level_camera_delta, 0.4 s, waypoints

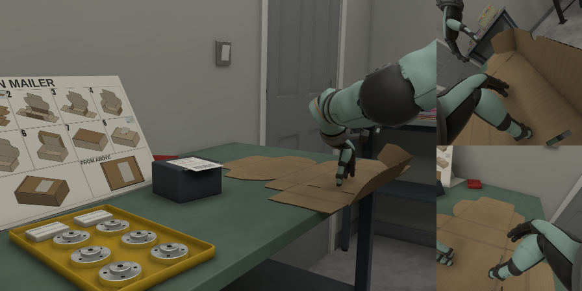R 399 163 1124, -33 85 -40, -64 11 76, 64, tips 13 1 105, 18 78 105, 4 78 105. L 308 255 978, 1 100 2, -55 2 -84, 76, tips 13 5 103, 18 -89 104, 4 -76 106. Base. Camera 276, 0 18 98, 100 0 0

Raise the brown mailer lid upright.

R483495580454539516501t500499500i500501500m500501500 L531502474500466500505t500505500i500500500m499487498 B500500500
